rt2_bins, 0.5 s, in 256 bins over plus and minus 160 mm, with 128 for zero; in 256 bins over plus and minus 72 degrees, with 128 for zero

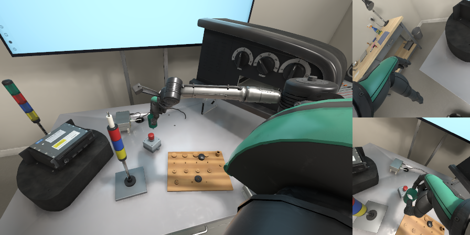R 510 -323 1079, 16 26 -95, 85 -52 0, 19, tips 17 23 107, 17 70 107, 6 45 64, -11 42 57, -22 41 52. L 449 280 1017, -1 0 -100, -82 -57 1, 96, tips 15 12 123, 21 -106 124, 4 -106 125, -13 -107 122, -28 -104 102. Base. Head -42 38. Camera 67 -58 1486, 58 -53 -62, -67 -74 0

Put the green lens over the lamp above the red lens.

0 125 193 213 128 128 137 245 128 128 128 128 128 128 128 128 128 128 128 128 128 128 128 128 128 128 128 128 128 0 128 128 128 128 128 128 128 128 128 128 128 128 128 128 128 128 128 128 128 128
